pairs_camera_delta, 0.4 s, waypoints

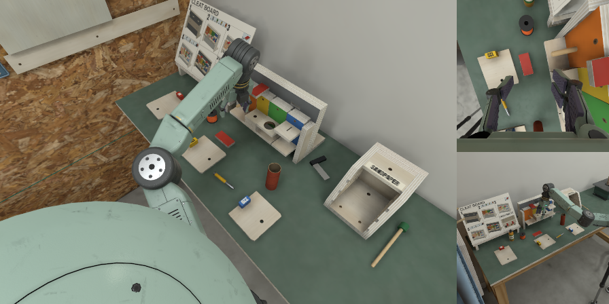R 18 -150 871, -8 41 91, 89 -38 25, 72. Base. Camera 784, -3 -61 -79

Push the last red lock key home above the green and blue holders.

position x=-10 y=+75 z=+105 rotation rx=-2.0 ry=-9.1 rz=-11.9 | base forward=+0 left=+0 turn_left=+0.0
